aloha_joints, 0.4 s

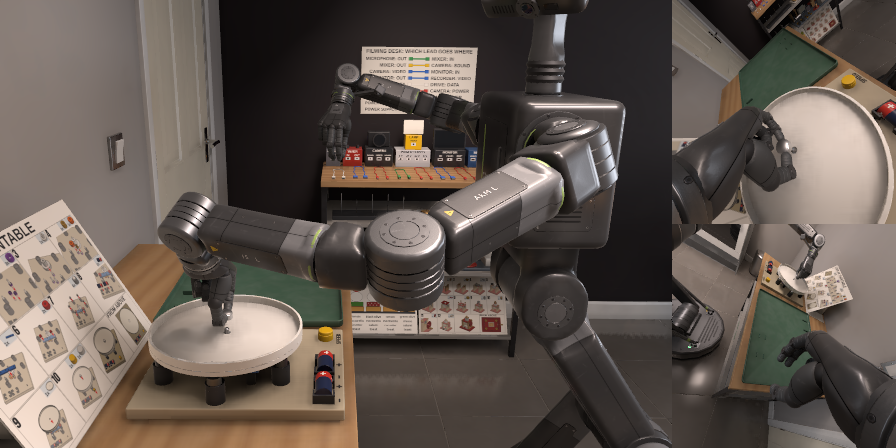R joints 60 86 -42 79 -59 97 109, 357 -507 264, 0 0 -100, 32 95 0, 36, tips 15 21 124, 24 72 125, 6 72 125, -10 40 66, -21 39 60. L joints 69 35 -64 63 103 -79 -68, 544 189 102, -1 0 -100, -1 100 0, 10, tips 18 -29 106, 18 -63 108, 6 -45 65, -10 -42 57, -22 -41 52. Torso joints 359. Base. Camera 356 1051 524, 1 -96 -28, -100 -1 1
[1.202, 0.612, -1.113, 1.101, 1.789, -1.385, -1.195, 0.10, 0.018, -0.029, 0.106, 0.018, -0.063, 0.108, 0.006, -0.045, 0.065, -0.010, -0.042, 0.057, -0.022, -0.041, 0.052, 1.042, 1.498, -0.730, 1.387, -1.028, 1.693, 1.895, 0.38, 0.015, 0.021, 0.124, 0.024, 0.072, 0.125, 0.006, 0.072, 0.125, -0.010, 0.040, 0.066, -0.021, 0.039, 0.060, 0.359, 0.000, 0.000, 0.000]

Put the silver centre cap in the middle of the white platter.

[1.199, 0.611, -1.113, 1.097, 1.788, -1.383, -1.199, 0.06, 0.018, -0.032, 0.105, 0.019, -0.059, 0.106, 0.006, -0.045, 0.065, -0.010, -0.042, 0.057, -0.021, -0.040, 0.053, 1.042, 1.498, -0.730, 1.387, -1.028, 1.693, 1.895, 0.38, 0.016, 0.021, 0.124, 0.024, 0.072, 0.125, 0.006, 0.072, 0.125, -0.010, 0.041, 0.065, -0.021, 0.039, 0.059, 0.359, 0.000, 0.000, 0.000]
